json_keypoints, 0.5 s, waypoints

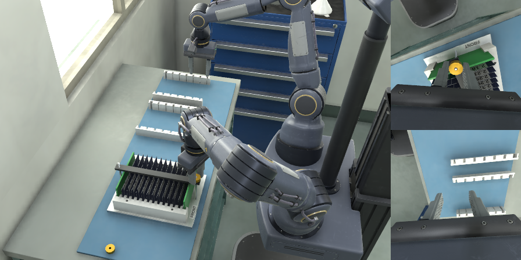R 452 -328 180, 0 0 -100, 100 -1 0, 50. L 363 128 125, 0 0 -100, 45 90 0, 25. Base. Camera 197 908 1058, 16 -72 -68, -98 -22 0
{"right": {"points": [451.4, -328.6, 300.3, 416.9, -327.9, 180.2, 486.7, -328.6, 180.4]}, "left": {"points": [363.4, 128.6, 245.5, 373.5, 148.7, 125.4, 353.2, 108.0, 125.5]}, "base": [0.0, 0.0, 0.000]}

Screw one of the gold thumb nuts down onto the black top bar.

{"right": {"points": [451.3, -328.5, 300.3, 416.7, -327.9, 180.2, 486.6, -328.5, 180.5]}, "left": {"points": [363.5, 129.0, 245.1, 379.5, 154.2, 125.0, 347.1, 103.3, 125.1]}, "base": [0.0, 0.1, 0.000]}
